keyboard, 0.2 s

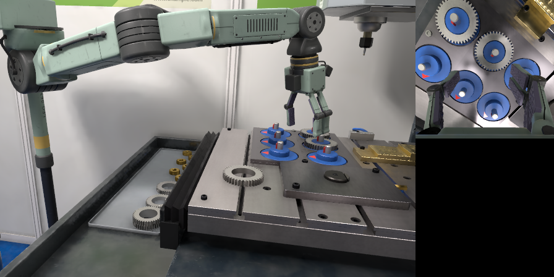R 253 195 777, 16 98 7, 49 -2 -87, 89. Base. Camera 1111, 1 29 96, 100 -4 0

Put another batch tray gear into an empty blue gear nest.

> a47 r1 s2 k2 q4 j1
